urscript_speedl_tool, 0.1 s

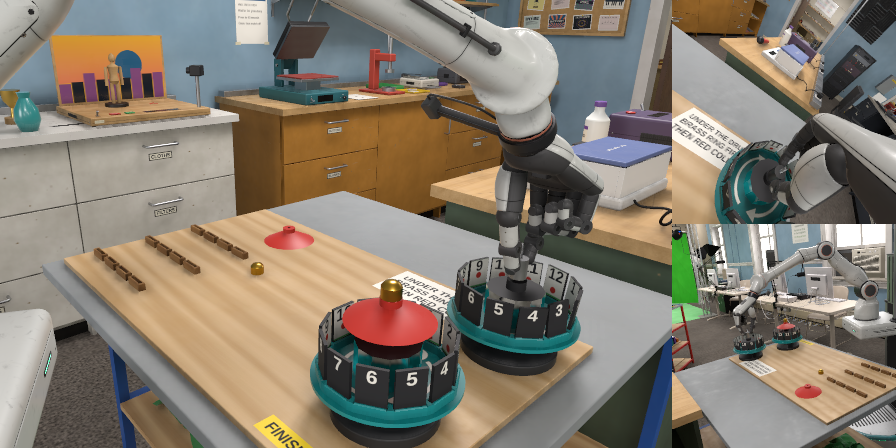R 268 301 711, -2 100 0, 74 2 67, 13, tips 21 42 176, 23 90 178, 10 63 99, -14 59 88, -31 58 79. Base. Camera 465, 1 34 94, 100 -2 0

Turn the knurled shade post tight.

speedl(in_tool([0.000, 0.000, 0.000, 0.00, 0.00, 0.00]), a=5)
rq_move(240)
set_thumb([-0.064, 0.035, 0.000])
set_index([0.059, -0.026, 0.000])
set_middle([0.000, 0.000, 0.000])
set_ring([0.000, 0.000, 0.000])
set_little([0.000, 0.000, 0.000])
set_base([0.000, 0.000, 0.00])
